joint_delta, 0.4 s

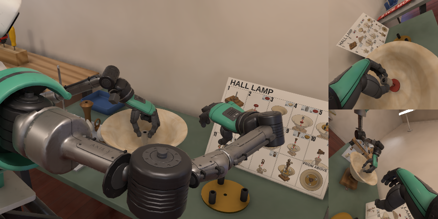R joints 84 83 -83 86 159 -69 -108, 491 -339 994, 34 47 -82, 0 87 50, 50, tips 15 14 125, 21 79 125, 5 79 125, -13 80 121, -27 81 110. L joints 48 14 -50 101 33 -78 15, 493 -69 870, 0 -2 -100, -73 68 -1, 18, tips 15 -29 124, 24 -62 126, 6 -62 125, -10 -42 56, -22 -42 51. Torso joints 237. Base. Camera -200 -813 1504, 64 61 -47, 69 -72 1

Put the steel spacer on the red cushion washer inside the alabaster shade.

R500500500499500499500501t500500500i500500500m500500500l500500500 L473503485473480549490485t502485496i499508497m500506497r500500500l500500500 B500500500
